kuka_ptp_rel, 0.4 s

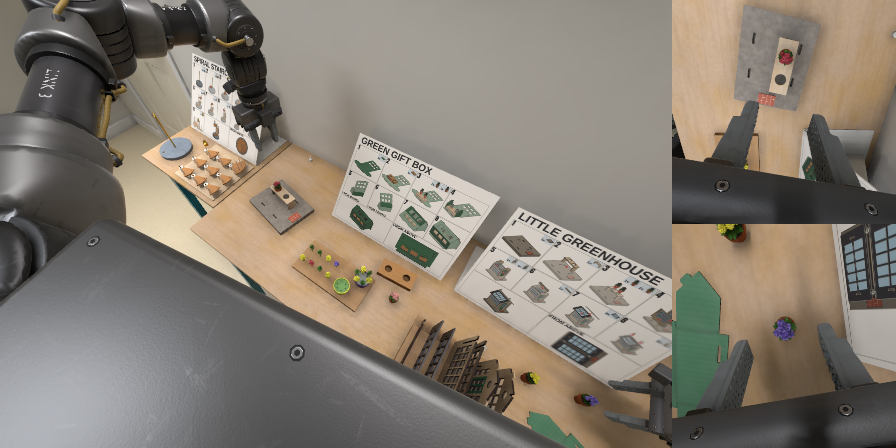R joints 79 76 -124 96 -39 6 -152, 356 -521 102, 4 24 -97, 98 -18 0, 58. L joints 101 48 -116 76 -74 11 6, 569 464 282, 1 0 -100, 93 -38 1, 44. Torso joints 898. Base. Head 25 57. Camera 113 29 780, 49 23 -84, 43 -90 0

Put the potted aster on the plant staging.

R: PTP_REL {A1 -1.37, A2 -0.66, A3 -0.19, A4 -1.10, A5 1.54, A6 0.29, A7 -0.25}
L: PTP_REL {A1 0.11, A2 0.09, A3 0.07, A4 0.39, A5 -0.09, A6 -0.15, A7 0.27}
